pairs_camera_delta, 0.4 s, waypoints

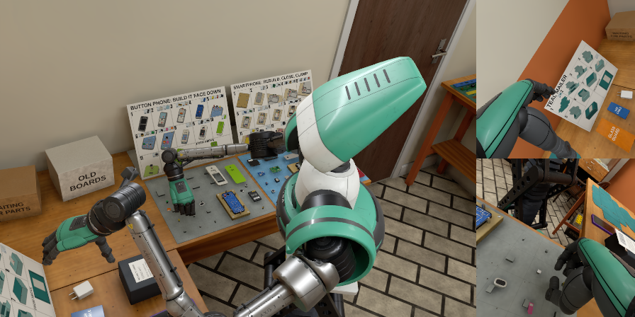R -181 193 1669, 0 74 67, 43 60 -67, 4, tips 18 33 106, 18 60 107, 7 43 74, -10 40 66, -22 39 59. L -326 201 960, -10 76 64, 99 13 0, 96, tips 15 12 123, 21 -106 124, 4 -106 125, -13 -107 122, -28 -104 102. Base. Camera 2098, 11 -76 -64

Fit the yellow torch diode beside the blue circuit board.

R: position x=-35 y=+25 z=-12 rotation rx=+0.0 ry=-0.3 rz=+0.4 grip=-1 thumb thumb_x=+0 thumb_y=+0 thumb_z=+0 index index_x=+0 index_y=+1 index_z=+1 middle middle_x=+0 middle_y=+0 middle_z=+0 ring ring_x=+0 ring_y=+0 ring_z=+0 little little_x=+0 little_y=+0 little_z=+0 | L: position x=+0 y=+0 z=+0 rotation rx=+0.1 ry=+0.0 rz=+0.0 | base forward=+0 left=+0 turn_left=+0.0
